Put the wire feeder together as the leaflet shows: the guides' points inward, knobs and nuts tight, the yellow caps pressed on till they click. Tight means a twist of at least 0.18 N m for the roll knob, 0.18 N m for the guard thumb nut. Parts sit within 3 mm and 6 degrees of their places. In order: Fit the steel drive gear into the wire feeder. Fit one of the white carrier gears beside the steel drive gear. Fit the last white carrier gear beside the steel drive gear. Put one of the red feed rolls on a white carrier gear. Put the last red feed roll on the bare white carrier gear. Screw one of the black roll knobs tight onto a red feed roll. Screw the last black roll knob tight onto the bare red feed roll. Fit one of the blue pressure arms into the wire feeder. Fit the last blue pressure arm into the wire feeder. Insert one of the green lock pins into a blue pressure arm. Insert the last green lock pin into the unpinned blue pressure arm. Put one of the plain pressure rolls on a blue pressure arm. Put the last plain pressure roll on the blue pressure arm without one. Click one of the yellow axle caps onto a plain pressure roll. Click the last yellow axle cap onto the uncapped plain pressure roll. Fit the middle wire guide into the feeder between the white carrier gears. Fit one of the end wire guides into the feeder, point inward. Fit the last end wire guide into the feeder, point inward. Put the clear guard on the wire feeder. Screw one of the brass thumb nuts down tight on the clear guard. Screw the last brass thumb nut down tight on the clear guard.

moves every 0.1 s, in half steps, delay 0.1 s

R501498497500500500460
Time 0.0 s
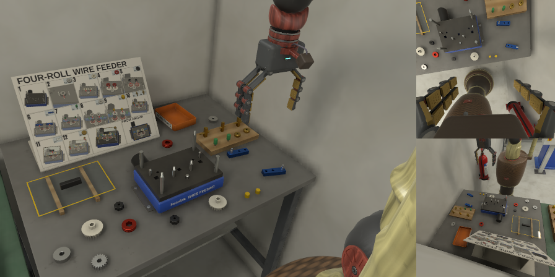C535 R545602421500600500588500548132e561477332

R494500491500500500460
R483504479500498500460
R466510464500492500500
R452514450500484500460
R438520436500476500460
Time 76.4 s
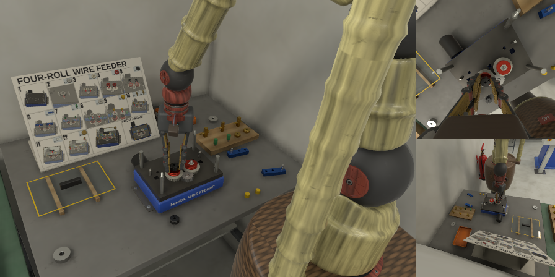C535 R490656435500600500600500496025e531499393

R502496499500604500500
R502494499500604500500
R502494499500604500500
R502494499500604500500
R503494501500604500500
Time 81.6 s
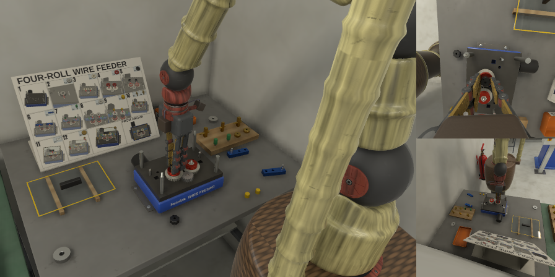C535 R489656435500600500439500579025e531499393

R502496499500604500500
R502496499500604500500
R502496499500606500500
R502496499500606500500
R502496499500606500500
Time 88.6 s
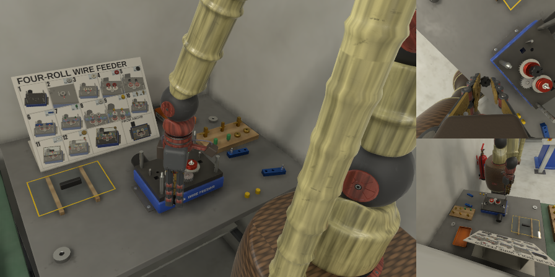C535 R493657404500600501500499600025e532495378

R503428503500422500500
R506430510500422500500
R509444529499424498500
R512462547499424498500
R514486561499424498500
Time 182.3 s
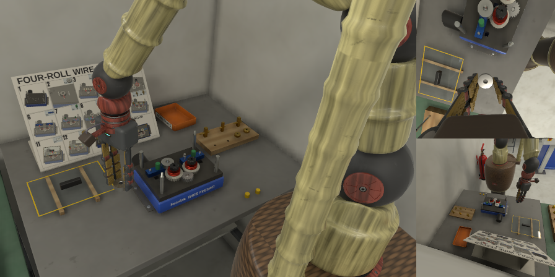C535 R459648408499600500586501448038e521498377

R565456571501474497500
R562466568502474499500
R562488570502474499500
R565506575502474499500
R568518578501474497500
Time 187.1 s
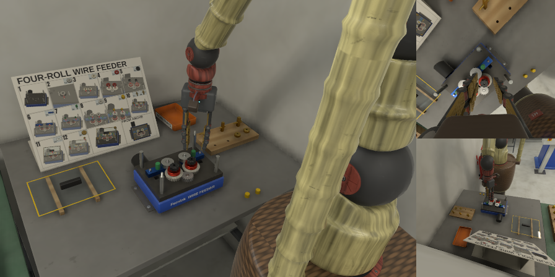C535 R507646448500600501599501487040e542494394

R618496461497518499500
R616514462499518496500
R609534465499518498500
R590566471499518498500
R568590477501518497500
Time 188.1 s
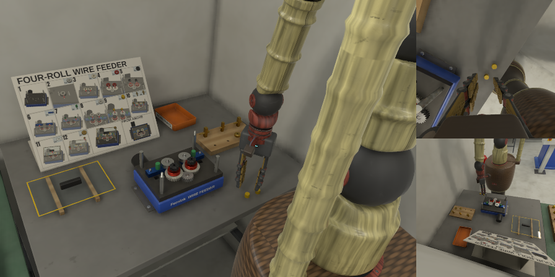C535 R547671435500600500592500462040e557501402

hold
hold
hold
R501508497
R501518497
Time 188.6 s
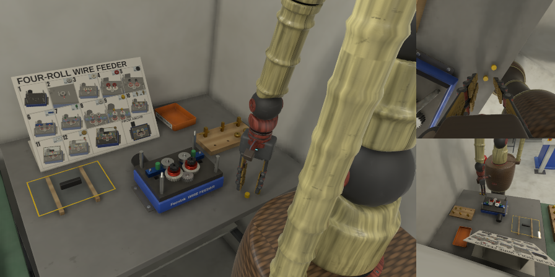C535 R547672435500600501592500462040e557503404

R503524497
R502522499500500500468
R501518497
R501512497
R501506497
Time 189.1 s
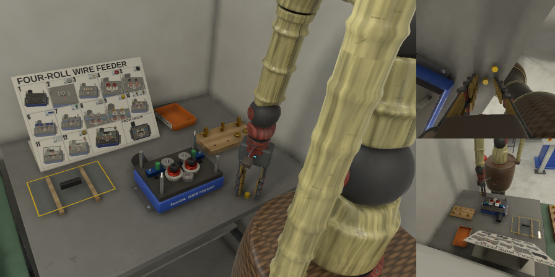C535 R547679434500600500592500462040e555508408

hold
hold
hold
hold
hold
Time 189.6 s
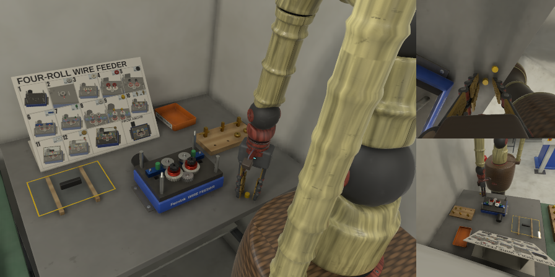C535 R547679434500600500592500462031e555508409

hold
hold
hold
R502480499
R500460500
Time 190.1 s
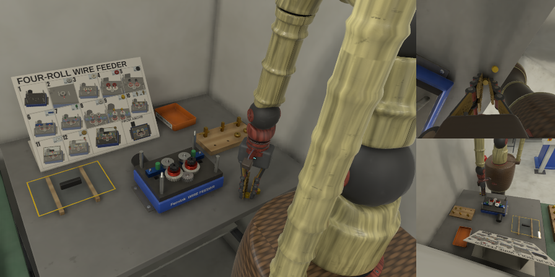C535 R547679434500600500592500462014e555508409

R490436502500496500500
R480420504500494500500
R466406511500490500500
R452400515500486500500
R441402519498486501500
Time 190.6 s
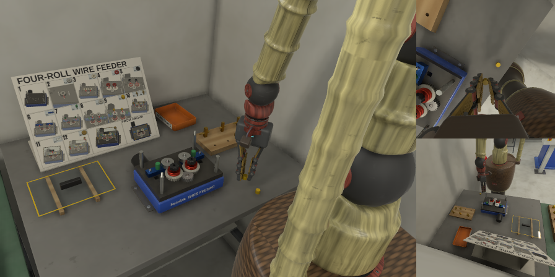C535 R541660436500600501595500467014e557496396

R430412524498486501500
R413440530498486501500
R399470534498486501500
R392492537498484501500
R393500539499486503500
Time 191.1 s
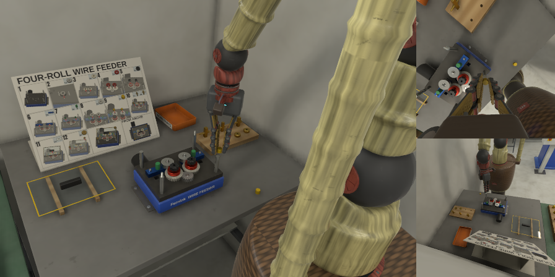C535 R519644444501600500598499480014e552490389

R401510533501488504500
R416518527501490504500
R445530518
R472534511
R491530504
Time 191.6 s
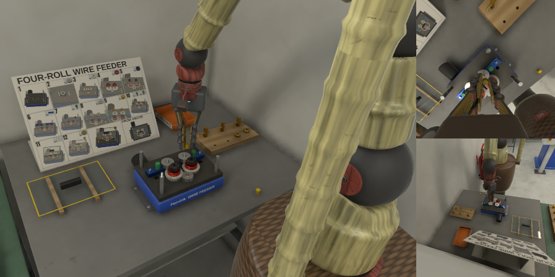C535 R497649451501600500599499488014e538497397

R500520500
hold
hold
hold
R502502499
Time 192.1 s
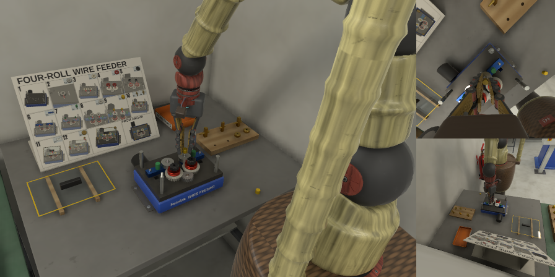C535 R496653451500600501599500488014e536500400

R500504500
R502506499
R503506501
R504506499
R504506499
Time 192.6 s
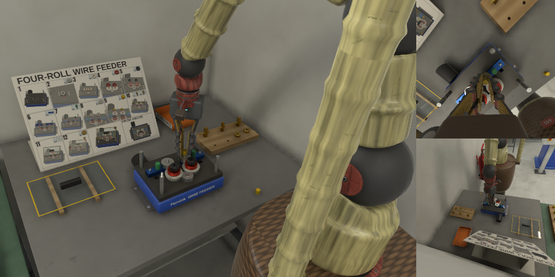C535 R496655452500600500599500488014e535501401

R504504499
R502502499
R502504499
R502508499
R504512499
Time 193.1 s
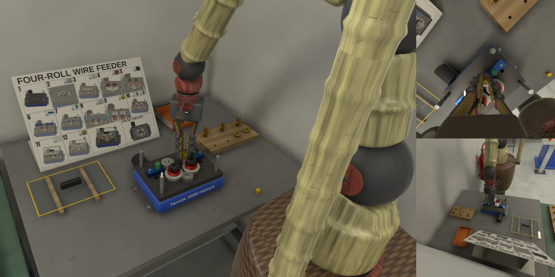C535 R496657452500600501599500488014e534502402

R504518499
R504518499
hold
R502508499
R504500499
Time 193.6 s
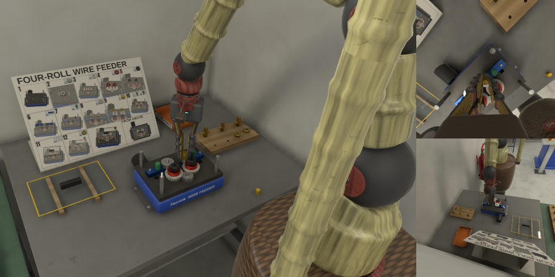C535 R496657452500600501599500488014e534503402

R504492499
R504486499
R503486497
hold
hold
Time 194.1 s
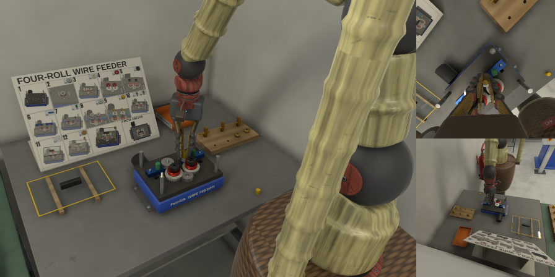C535 R496656451500600500599500488014e535502401

hold
R502500499
R502504499500500500510
R502504499
R502502499
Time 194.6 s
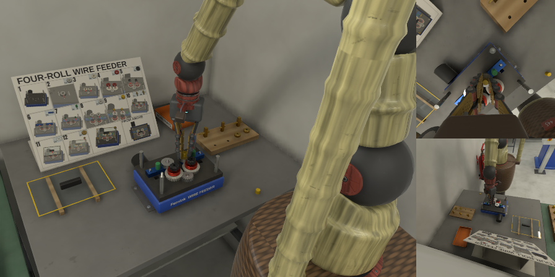C535 R496657451500600500599500488014e534502401

hold
hold
hold
hold
hold
hold
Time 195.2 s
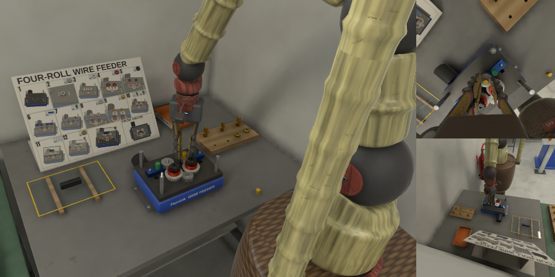C535 R496658451500600501599500488024e534503402

R504480499
R504462499500500500516
R514448497
R527448493500498500500
R556456490500494500500
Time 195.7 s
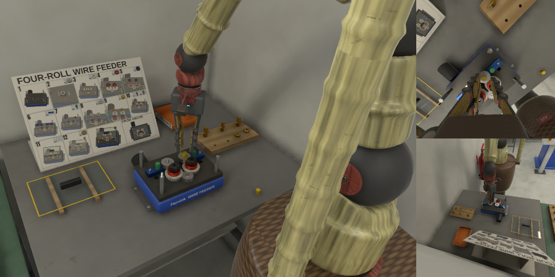C535 R498650451500600501599500488027e537499398

R586470483500490500500
R606484479500486500500
R614492478499484498500
R614500478499484498500
R611510477499484498500
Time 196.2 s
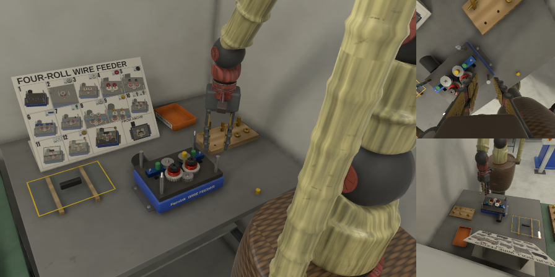C535 R522644446499600501600501500040e551491391

R605534477499482498500
R596558481499482498500
R584576484499484498500
R572582486501486497500
R558574490501488497500
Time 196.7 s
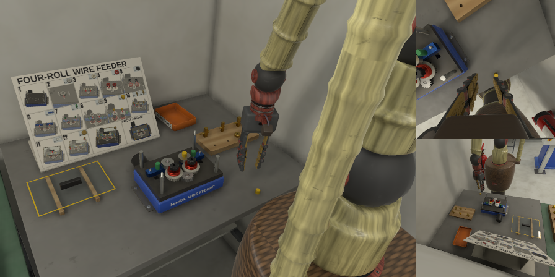C535 R547658441499600500599501515040e561494395

R544562491501492497500
R527546493
R513532495
R504516499
R500504500
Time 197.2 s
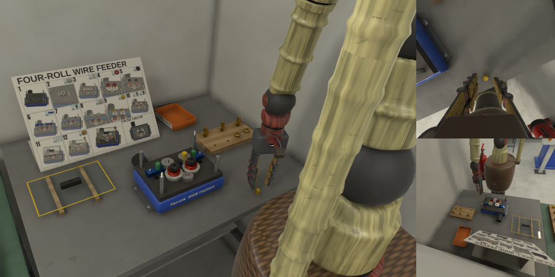C535 R556672440500600500598500520040e563503406

hold
hold
hold
hold
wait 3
R501508497
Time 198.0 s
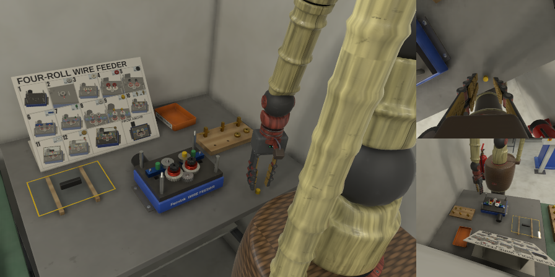C535 R556672440500600500598500520040e563504407

R502518495
R502524495
R501522497500500500468
R502518499
R502512499
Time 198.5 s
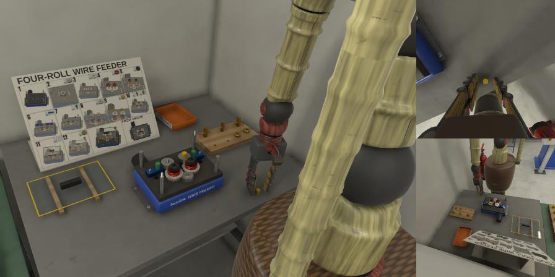C535 R556678439500600500598500520040e562507410

R501506497
R501500497
hold
hold
hold
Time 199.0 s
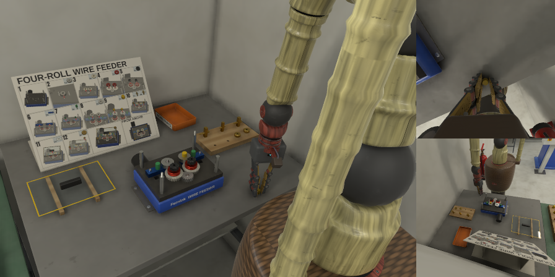C535 R556680439500600500598500520015e562509412

hold
R499480498
R495458498500498500500
R482436499500496500500
R465422499500492500500
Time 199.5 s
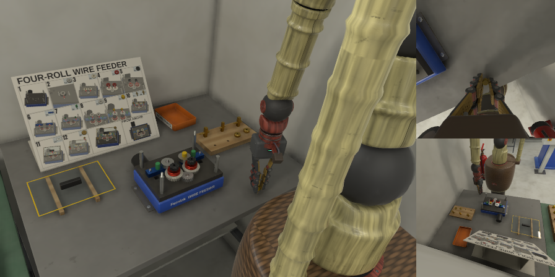C535 R555674439500600500598500521014e562506409

R444412501500488500500
R430408502498484501500
R422408503498482501500
R417414503498480501500
R405436504498480501500
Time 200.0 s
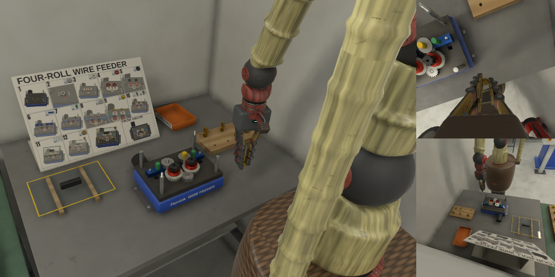C535 R538651440501600501594499533014e558492392

R392462504499480503500
R384484507499482503500
R382496506499482503500
R381504504499482503500
R384508506499480503500
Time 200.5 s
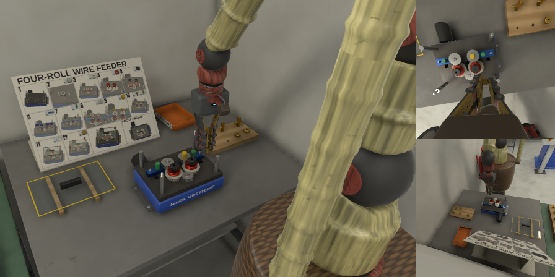C535 R508644442501600501587498549014e547491389

R394512504499484503500
R409516504500490504500
R438524501500494504500
R466530501
R487528501
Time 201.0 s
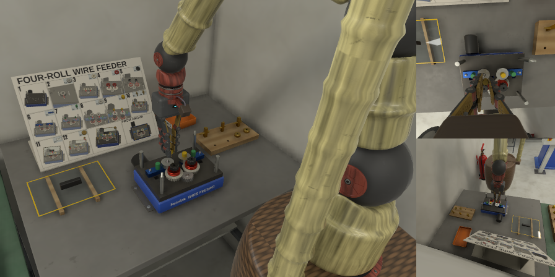C535 R485650443501600500581499558014e532498394

R498518501
R502508499
hold
hold
R501500497
R502504499
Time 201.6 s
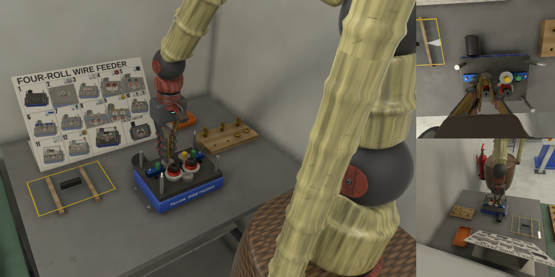C535 R484654443500600500581500558014e529501396

R502506499
R502504499
R504504499
R504506499
hold
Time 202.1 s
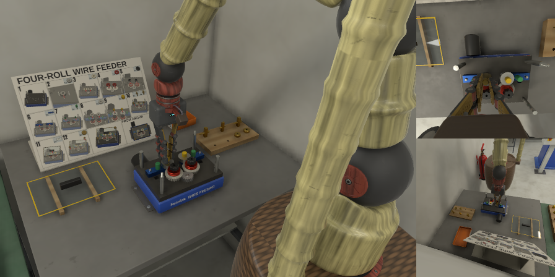C535 R483656443500600500581500558014e528502397

R502502499
R502504499
R502508499
R502512499
R502518499
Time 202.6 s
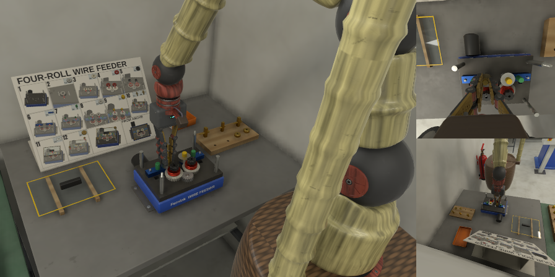C535 R484657443500600500581500558014e528503397

R502518499
hold
R502508499
R502500499
R501492497
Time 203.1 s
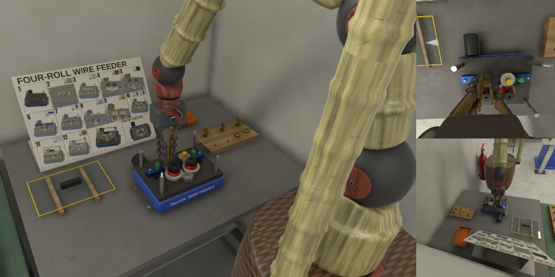C535 R484658443500600500581500558014e527504398

R503488497
R505486496
hold
hold
hold
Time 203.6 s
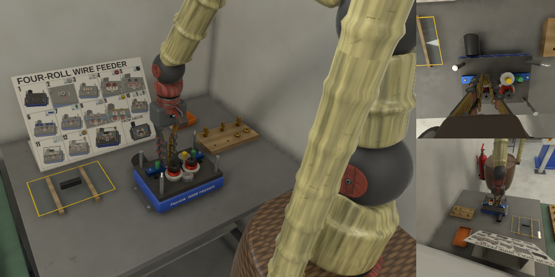C535 R484656443500600500581500558014e528502397

hold
R502500499
R502502499500500500510
R502502499500500500509
R502500499
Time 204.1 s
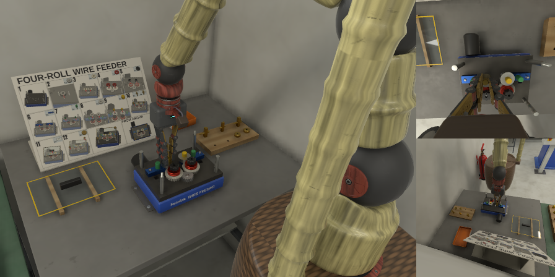C535 R484657443500600500581500558014e528503397

hold
hold
hold
R502498499
hold
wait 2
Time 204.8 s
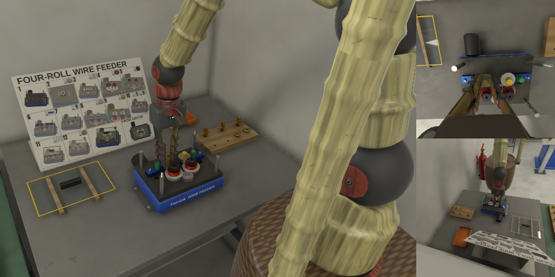C535 R483658443500600500581500558023e528503397

hold
R504496499
hold
R504496499
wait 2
R504480499
R505460502500500500511
R512444513501504502500
R521440526500510500500
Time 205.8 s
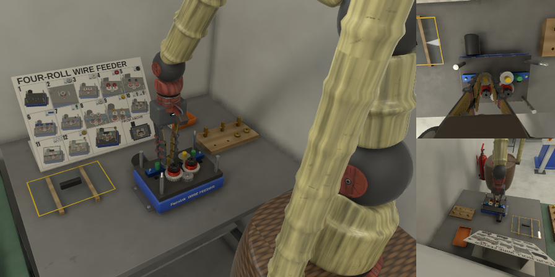C535 R484654443500600500581500558023e529501396

R537446554500526500500
R549454579500544500500
R559470595500558500500
R562480602500564500500
R565490603499566498500
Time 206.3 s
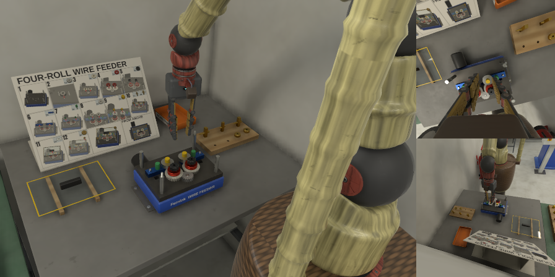C535 R494641459499600501595501531034e538497399

R564498601499568498500
R562508602502568499500
R563518600502566499500
R563530598502566499500
R560540597502568499500
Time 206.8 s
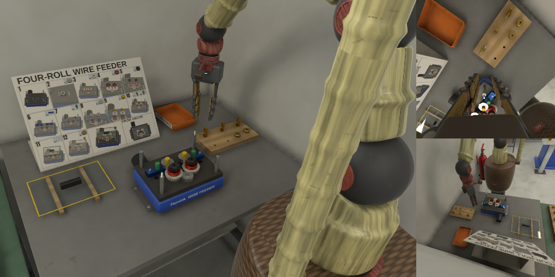C535 R510643487499600499595500469034e544504415

R559546595502566499500
R556544592504562499500
R548540578504548499500
R539538560502530499500
R524532538502514499500
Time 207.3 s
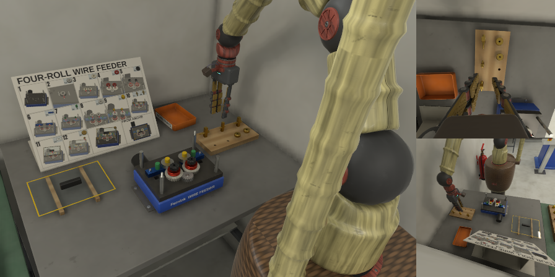C535 R525655512500600499563500423034e549519433

R509526518504504499500
R501514504
hold
hold
hold
